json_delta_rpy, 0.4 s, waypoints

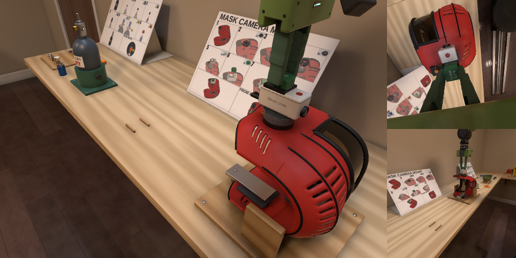R 782 -196 286, 1 0 -100, -91 42 -1, 29. Camera 382 -217 462, 74 32 -59, 40 -92 1

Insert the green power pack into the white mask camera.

{"arm": {"position": {"x": -0.8, "y": 0.2, "z": -3.1}, "grip": 0.00}}
